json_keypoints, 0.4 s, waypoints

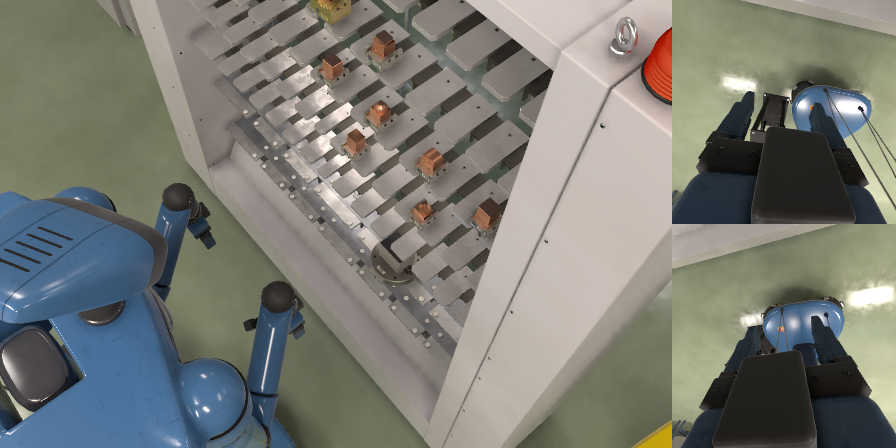R 365 13 846, 10 9 -99, 1 -100 -9, 74. L 332 372 842, 11 6 -99, 0 -100 -6, 80. Base. Camera 55 -632 2596, 29 39 -87, 78 -62 -2
{"right": {"points": [352.3, 1.9, 964.7, 364.6, 59.6, 850.1, 365.0, -34.0, 841.6]}, "left": {"points": [318.6, 365.0, 961.5, 332.5, 322.1, 839.5, 332.0, 422.0, 845.4]}, "base": [0.0, 0.0, 0.000]}

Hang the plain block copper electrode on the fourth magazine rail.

{"right": {"points": [436.2, -28.1, 1047.7, 484.2, 47.4, 954.9, 489.0, -43.5, 931.2]}, "left": {"points": [402.7, 364.6, 1034.7, 457.3, 339.5, 920.7, 452.9, 431.9, 937.0]}, "base": [-0.1, 0.1, 0.000]}
